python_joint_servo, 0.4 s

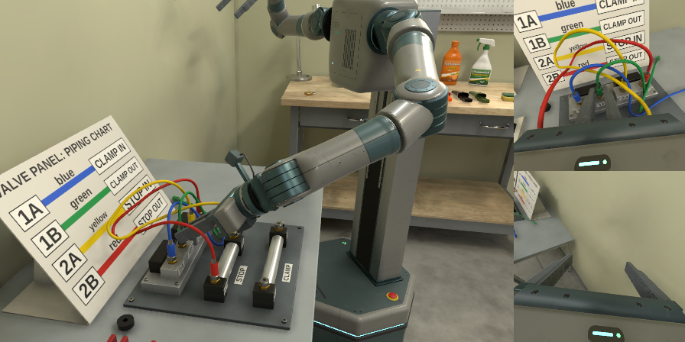R joints 7 81 51 138 -83 94 24, 423 -434 483, 76 14 -64, 30 -94 16, 128. L joints 61 61 -74 56 -42 43 -74, 768 536 90, 64 -49 -58, -61 -79 0, 19. Torso joints 787. Base. Camera 839 1251 549, -28 -87 -41, -95 30 0
right.servo_j([0.114, 1.420, 0.893, 2.412, -1.448, 1.644, 0.421])
right.gripper.move(0.128)
left.servo_j([1.067, 1.065, -1.294, 0.984, -0.732, 0.755, -1.293])
left.gripper.move(0.019)
torso.move(0.787)
base.move(0.000, 0.000, 0.000)

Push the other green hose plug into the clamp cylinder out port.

right.servo_j([0.116, 1.419, 0.896, 2.413, -1.446, 1.647, 0.422])
left.servo_j([1.074, 1.069, -1.304, 0.996, -0.743, 0.753, -1.274])
left.gripper.move(0.028)
